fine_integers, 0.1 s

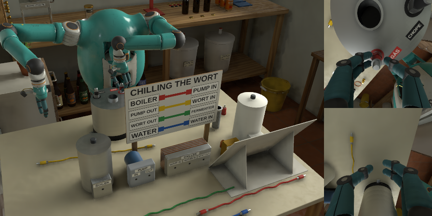R 391 -454 973, 0 0 -100, -100 -9 0, 21, tips 0 -20 146, 12 19 147, -12 18 146. L 342 -65 1002, 0 0 -100, -85 -52 0, 26, tips 0 22 146, 12 -21 147, -12 -21 147. Base. Camera 1815 -509 1877, -76 35 -55, 40 91 2
39116,-45353,97301,-23190,21159,40,2110,0,-1986,14551,1152,1853,14696,-1151,1815,14623,34231,-6460,100193,-27399,15311,11,2585,0,2190,14568,1152,-2093,14682,-1151,-2117,14666,0,0,0

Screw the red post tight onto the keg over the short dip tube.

39125,-45379,97266,-23192,21159,39,2120,0,-2006,14549,1152,1863,14691,-1151,1825,14618,34361,-6513,100193,-30181,8624,21,2619,0,2200,14565,1151,-2146,14676,-1151,-2128,14660,-5,5,0
